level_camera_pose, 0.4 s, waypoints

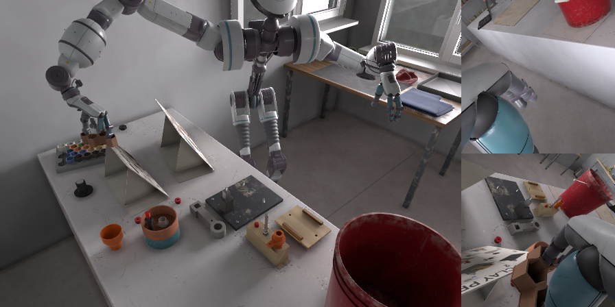R -547 684 1082, -5 98 -19, 96 -1 -28, 47, tips 22 13 153, 22 104 155, 9 56 78. L 679 711 1296, 0 100 0, -20 0 98, 119, tips 21 14 152, 30 -130 154, 6 -130 154. Base. Camera 1028, -1 59 81, 100 2 0
R363671520495598481596499472047t500500500i500500500m500500500 L670678574500600500480500598119t500500500i500500500m500500500 B500500500

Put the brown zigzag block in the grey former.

R332686533488598484581500441032t502530496i503470496
